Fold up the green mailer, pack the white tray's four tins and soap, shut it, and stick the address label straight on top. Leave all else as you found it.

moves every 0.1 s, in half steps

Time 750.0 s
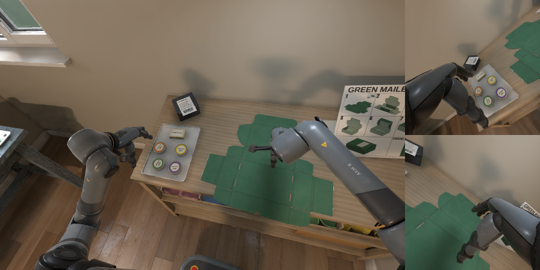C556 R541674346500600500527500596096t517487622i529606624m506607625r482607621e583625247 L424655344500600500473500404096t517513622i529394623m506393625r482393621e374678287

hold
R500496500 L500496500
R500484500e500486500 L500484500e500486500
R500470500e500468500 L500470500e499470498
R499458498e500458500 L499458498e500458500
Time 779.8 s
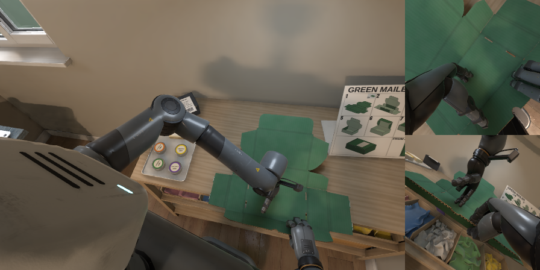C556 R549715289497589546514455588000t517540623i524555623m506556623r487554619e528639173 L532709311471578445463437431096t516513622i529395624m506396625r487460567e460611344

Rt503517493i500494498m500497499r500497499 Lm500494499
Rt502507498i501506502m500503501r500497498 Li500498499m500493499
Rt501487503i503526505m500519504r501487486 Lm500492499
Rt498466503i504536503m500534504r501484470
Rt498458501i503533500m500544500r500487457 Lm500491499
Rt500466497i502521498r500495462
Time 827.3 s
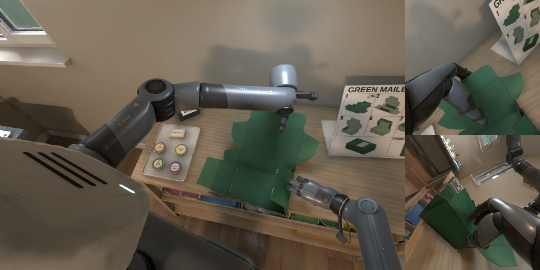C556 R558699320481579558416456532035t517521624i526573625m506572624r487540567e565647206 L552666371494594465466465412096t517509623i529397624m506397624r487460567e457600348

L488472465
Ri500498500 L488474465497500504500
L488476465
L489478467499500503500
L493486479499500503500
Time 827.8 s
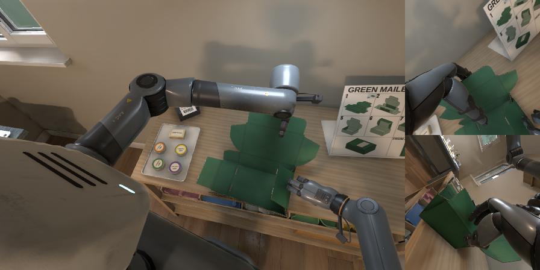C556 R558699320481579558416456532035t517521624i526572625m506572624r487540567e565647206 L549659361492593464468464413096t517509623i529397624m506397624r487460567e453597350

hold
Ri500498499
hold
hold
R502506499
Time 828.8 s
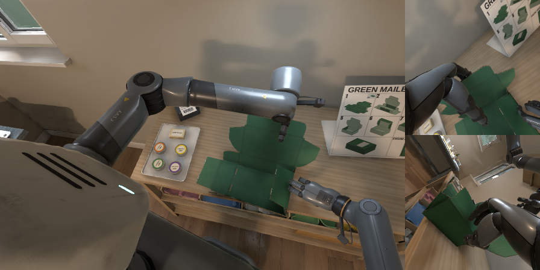C556 R559700319481579559416456532036t517521624i526574625m506572624r487540567e565647206 L547657355491593463469462413096t517509623i529397624m506397624r487460567e452596351

R500508500 L488486465e493488504
Ri500497499 L490488469499500503500e495486503
R500508500i500496499 L494492481499500503500
hold
hold
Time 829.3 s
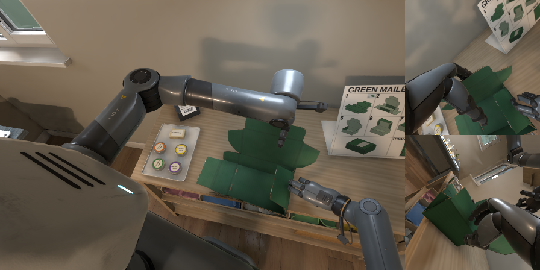C556 R559701319481579559416456532035t517521624i526573625m506572624r487540567e565647206 L545654350489592463470461413096t517509623i529397624m506397624r487460567e450594352

Ri500496500 Li500501500
Rt498491500
Rt496477500
Rt496475499
Rt496474496
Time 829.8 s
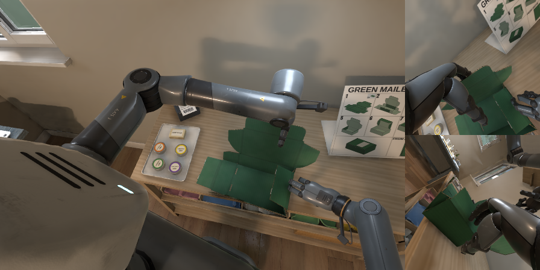C556 R559700319481579559416456532058t513499624i526573625m506572624r487540567e565647206 L545654350489592462470461413096t517509623i529398624m506397624r487460567e451594352

Rt497478494
Rt497480493
Rt498484493
hold
Li500502500
Li500503501
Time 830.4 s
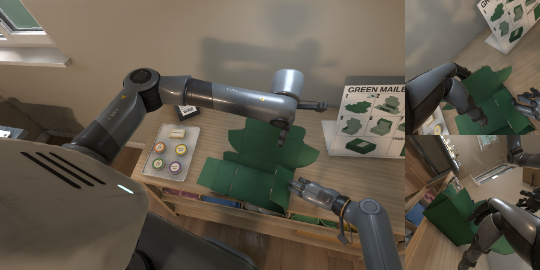C556 R559700319481579559416456532082t510475616i526573625m506572624r487540567e565647206 L545654350489592462470461413095t517509623i529399624m506397624r487460567e451594352

Li500503501
Li500504501
Li500504501
R502508499497502499500t503511505i502521499m500518500 Li500504501
R506510494492512502500t507521508i503529498m500526500 Li500503501
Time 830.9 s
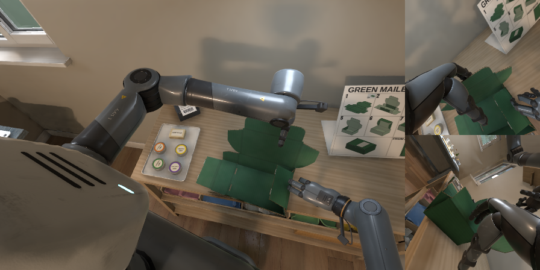C556 R560701319481579558417456534087t512479618i527583625m506582625r487540567e565647206 L545654350489592462470461413093t517509623i528403626m506397624r487460567e451594352

R508510489487524505500t506514507i503535496m500527500 Li500503501
R508504486487530505500t504503502i503526494m500519500 Li500499500
R507502483487530505500 Li501494499
R504502482484528504500i501507496 Li501493498
R502502483484528504500i500501499e505474468
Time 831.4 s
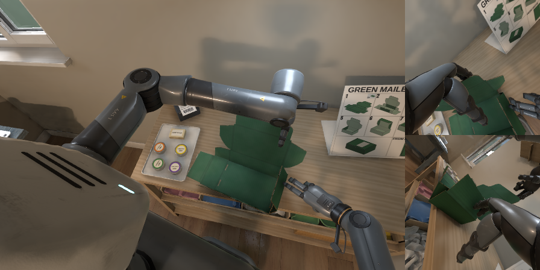C556 R562703314492587549432459561096t517487622i530616619m506607625r487540567e563644198 L545654350489592462470461413095t517509623i529398625m506397624r487460567e451594352

R499502482486530503500i500497501
R498502480486530503500i499493503
R492498481487530505500i499490504
R487496484487528505500i499489504
R484496488487528505500i499489504
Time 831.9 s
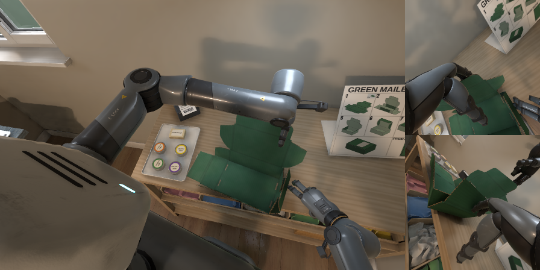C556 R561703309500593538454467582096t517487622i529604623m506607625r487540567e562639190 L545654350489592462470461413096t517509623i529397624m506397624r487460567e451594352

R484498491488530507500i499490503
R485498492489532508500i499492502
R485498492489532508500i500498500
R482498492489530506500i501506499
R483498493492530507500
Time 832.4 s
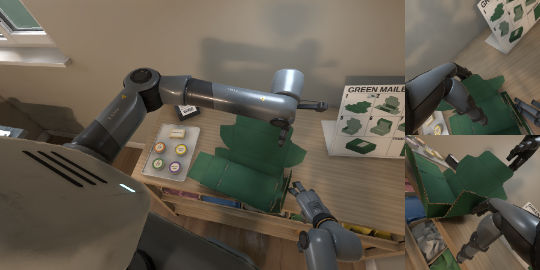C556 R556702307503596528483473595096t517487622i528599625m506607625r487540567e541649186 L545654350489592462470461413096t517509623i529397624m506397624r487460567e451594352

R491500496497518504500i501507499
R497502499498506501500i501507497
Ri501507497
R500500500
Ri500501499
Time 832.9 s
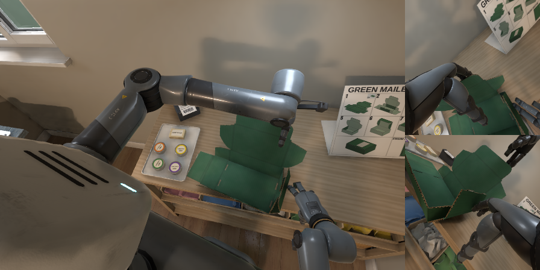C556 R556702307503596526488474596096t517487622i529608622m506607625r487540567e534651187 L545655350489592462470461413096t517509623i529397624m506397624r487460567e451594352

Ri500498501
Ri500497501
Ri500496502
Ri500498501
hold
Ri500501499
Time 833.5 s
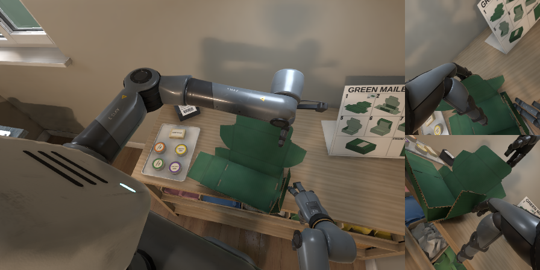C556 R556702307503596526488474596096t517487622i529604624m506607625r487540567e534651187 L545654350489592462470461413096t517509623i529397624m506397624r487460567e451594352

Ri500500499
Ri500499500
Ri500501500
Ri500502500 L500500500
hold
Ri500501500
Ri500501499
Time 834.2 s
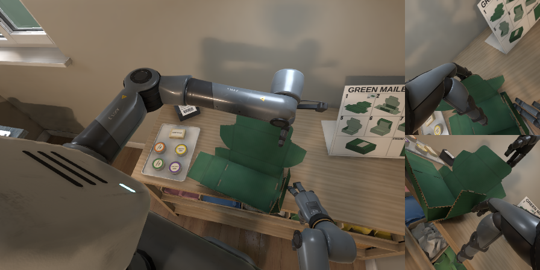C556 R556702307503596526488474596096t517487622i529605623m506607625r487540567e534651187 L545654350489592462470461413096t517509623i529397624m506397624r487460567e451594352

Ri500502499
Ri500501499
Ri500501500
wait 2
Ri500500501
hold
Ri500500499
Ri500500499
hold
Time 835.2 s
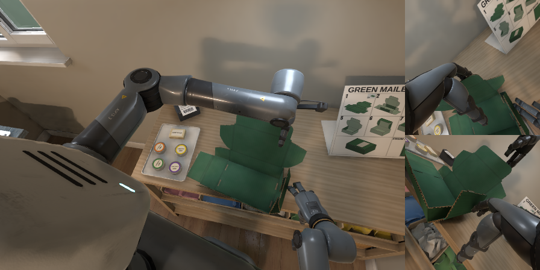C556 R556702307503596526488474596096t517487622i529605623m506607625r487540567e534651187 L545654350489592462470461413096t517509623i529397624m506397624r487460567e451594352

Ri500501501 L500500500501502502500t500495500i500504500m500503500
Ri500500501 L503502505509508509500t500493500i499507500m500506500
Ri500501500 L507506512518516516500t500494500
L508506514519520519500t500494500i499506500m500506500
L507506512519522519500t500493500i499506500m500506500
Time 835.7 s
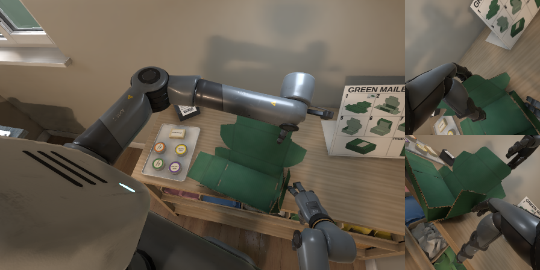C556 R556702307503596526488474596096t517487622i529606623m506607625r487540567e534651187 L546656353474593476464467413079t517500623i528406624m506404624r487460567e456592349

L507504512518518516500t500494500i499506500m500505500
L507504512516514512500t500494500i499506500m500505500
L507504512508510507500t500494500i499506500m500505500
L507504512504504503500t500494500i499506500m500505500
L506504515t500495500i499506500m500505500
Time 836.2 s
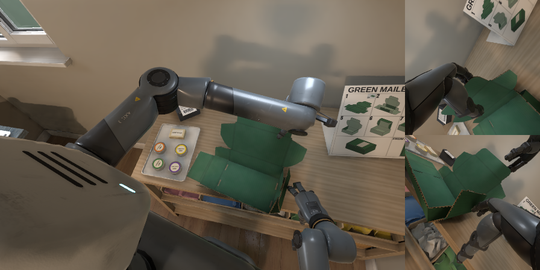C556 R556702307503596526488474596096t517487622i529606623m506607625r487540567e534651187 L547657357465593487458472414061t517491623i527415624m506412624r487460567e462591346

L506504515t500495500i499506500m500505500
L508504514t500496500i499505500m500505500
L507504512t499496500i500505500m500505500
L502504508t499496500i500505500m500505500
Lt500496500i500505500m500505500
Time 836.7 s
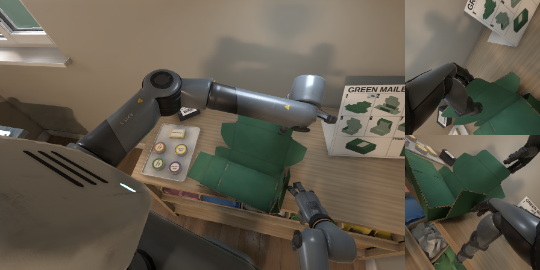C556 R556702307503596526488474596096t517487622i529606623m506607625r487540567e534651187 L549658360465593487458472414047t517485623i526423625m506420624r487460567e464592345

L500500500t500496500i500505500m500505500
Lt500496500i500505500m500505500
Li500505500m500505500
Lt500497500i500505500m500505500
Lt500496500i500505500m500505500
